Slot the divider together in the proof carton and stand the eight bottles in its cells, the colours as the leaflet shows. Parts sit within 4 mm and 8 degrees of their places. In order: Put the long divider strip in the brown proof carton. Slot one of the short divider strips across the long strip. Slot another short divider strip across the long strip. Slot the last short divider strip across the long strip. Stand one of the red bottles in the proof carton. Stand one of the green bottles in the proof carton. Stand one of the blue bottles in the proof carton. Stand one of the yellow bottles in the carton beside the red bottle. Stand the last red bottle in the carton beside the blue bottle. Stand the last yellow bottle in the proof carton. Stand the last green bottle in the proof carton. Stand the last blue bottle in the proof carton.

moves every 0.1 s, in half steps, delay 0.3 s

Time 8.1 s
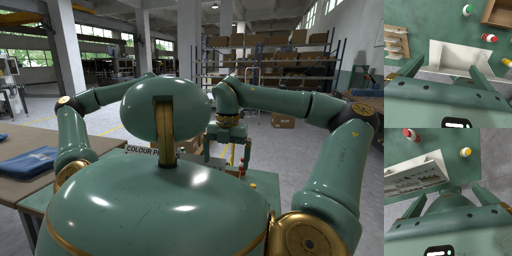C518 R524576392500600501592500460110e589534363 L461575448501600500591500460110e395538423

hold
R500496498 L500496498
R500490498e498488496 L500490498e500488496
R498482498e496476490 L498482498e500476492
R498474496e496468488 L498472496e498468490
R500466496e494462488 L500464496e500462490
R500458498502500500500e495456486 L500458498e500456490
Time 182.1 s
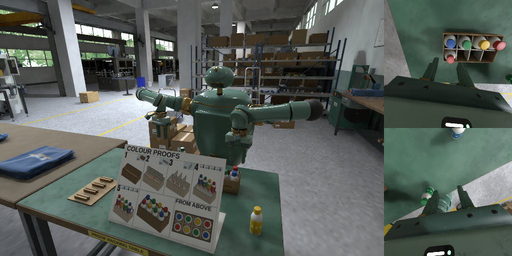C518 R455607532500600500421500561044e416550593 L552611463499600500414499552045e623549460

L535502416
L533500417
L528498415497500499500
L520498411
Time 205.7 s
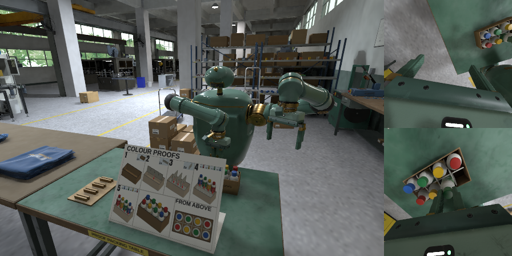C518 R529617474500600500417500556021e474551519 L586577434500600500443500582110e643545473

R500510500
R501510502
R501510502
R501510502
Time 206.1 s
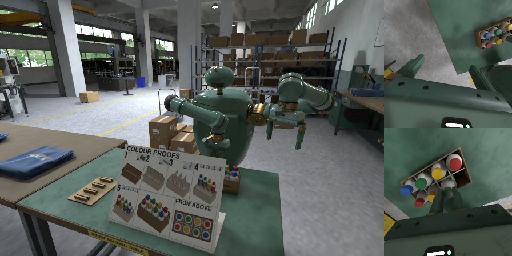C518 R529620474500600500417500556021e473552519 L586577434500600500443500582110e643545473

R503508501
R501506502
R500504500
R500502500
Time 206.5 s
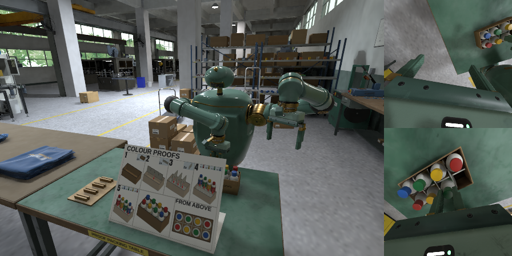C518 R529622475500600500417500556021e473553519 L586577434500600500443500582110e643545473

R501504502
R501504502
R498504501
R500500500
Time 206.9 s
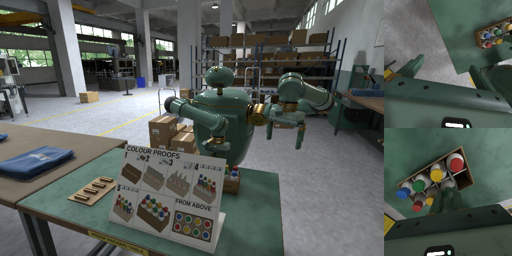C518 R529623474500600500417500556021e474554518 L586577434500600500443500582110e643545473

hold
hold
hold
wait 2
R498500501500500500514
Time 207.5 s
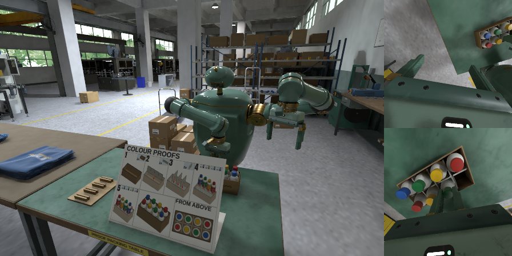C518 R529623474500600500417500556021e474554518 L586577434500600500443500582110e643545473

R499500503500498500512
hold
R500498500
hold
hold
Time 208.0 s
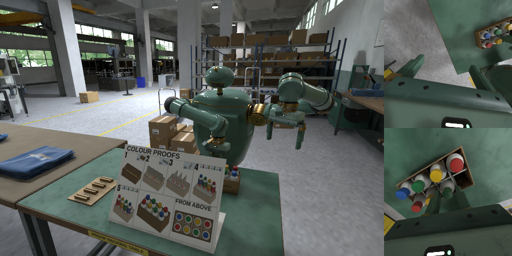C518 R529624475500600500417500555033e473554518 L586577434500600500443500582110e643545473

hold
R501484502498500501503
R498470501
R496468501
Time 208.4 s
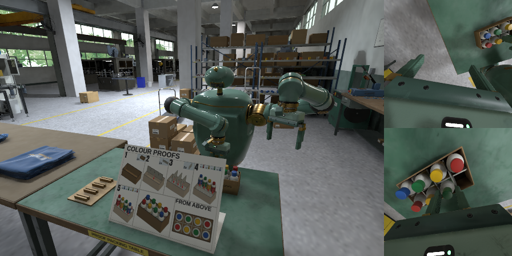C518 R529624474500600500416500555033e474554518 L586577434500600500443500582110e643545473

R493470503
R474470510500502500500
R451472518500504500500
R431482526502506499500
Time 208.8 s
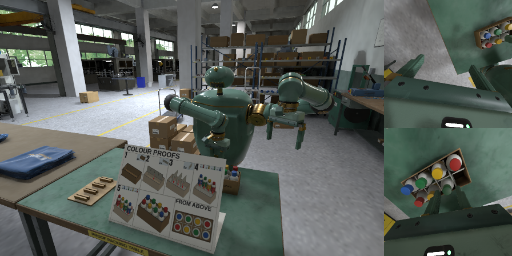C518 R529618475500600499416500555036e473551519 L586577434500600500443500582110e643545473

R420492532502508499503
R417496534500510500500
R415496535500510500500
R411498536500508500500
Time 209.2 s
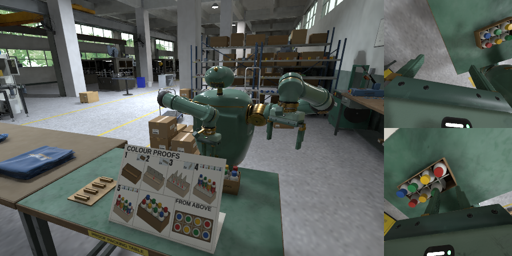C518 R517613479500600499419500558039e464547524 L586577434499600500443500582110e643545473

R411500536501508502504
R413500535503508501500
R415498534502508499500
R415500534500510500500
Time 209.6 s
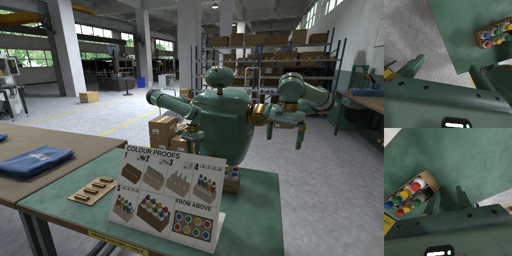C518 R498613486500600498423501563043e447546534 L586577434499600500443500582110e643545473

R411502536501510502500
R410500538503508501500
R410500538503508501500
R413500535501508502500
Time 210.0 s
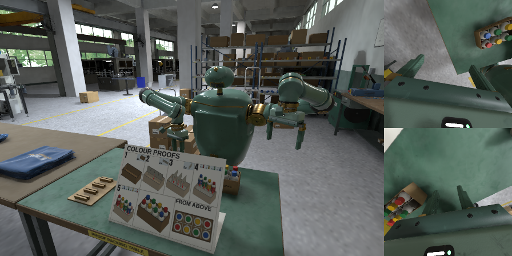C518 R479613493501600498427502569043e434545547 L586577434499600500443500582110e643545473

R414500533501508502500
R415498534500510500500
R415498534500510500500
R412500533501506502500
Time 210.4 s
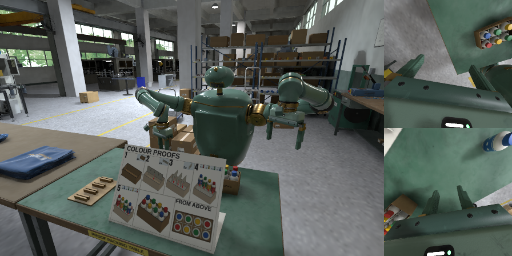C518 R459613501500600499431501573043e424546562 L586577434499600500443500582110e643545473

R410500532501506502500
R411500531
R416504532
R435522525
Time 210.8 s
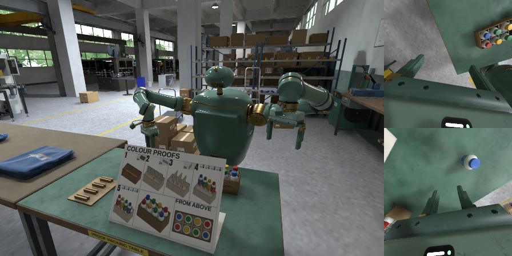C518 R440613508500600499436501577043e419548576 L586577434499600500443500582110e643545473

R453540518
R476542509
R493534505501500502497
R501526502
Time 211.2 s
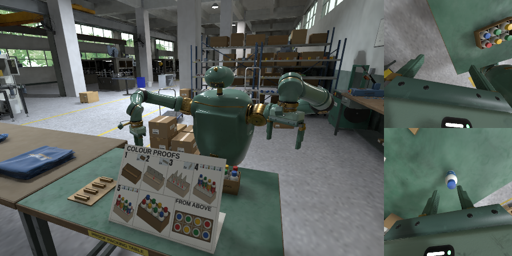C518 R424616514501600499437502577043e416551586 L586576434499600500443500582110e643545473

R500518500
R500508500
hold
hold
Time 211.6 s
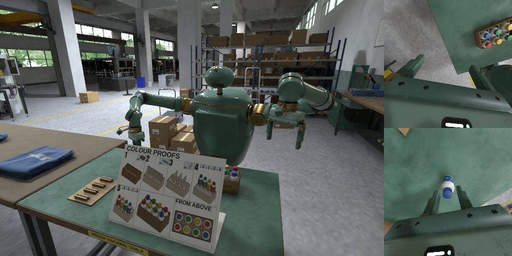C518 R421624515500600499437501577040e415555586 L586577434500600500443500582110e643545473

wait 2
R501500504500500500496
R504500505
R503498503500500500496
hold
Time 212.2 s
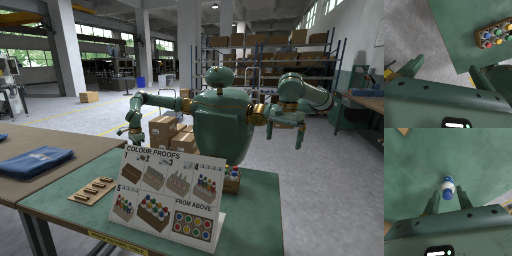C518 R421624515500600499437501578040e415556586 L586577434500600500443500582110e643545473

R500500500500500500496
hold
R501498502500500500496
R501498502
